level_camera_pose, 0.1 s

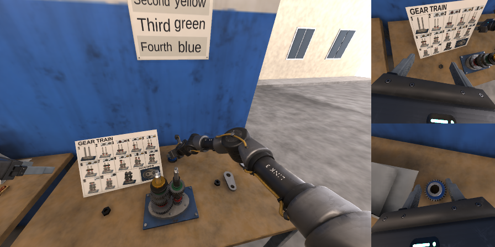R -92 608 639, -46 71 53, 75 0 66, 61. L -493 332 284, 14 77 63, 97 0 -22, 88. Base. Head -11 30. Camera 1448, 0 50 87, 100 0 0
R477652410454571553575500566061 L377583321514577563597500478088 B500500500 E500500

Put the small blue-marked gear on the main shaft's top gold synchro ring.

hold
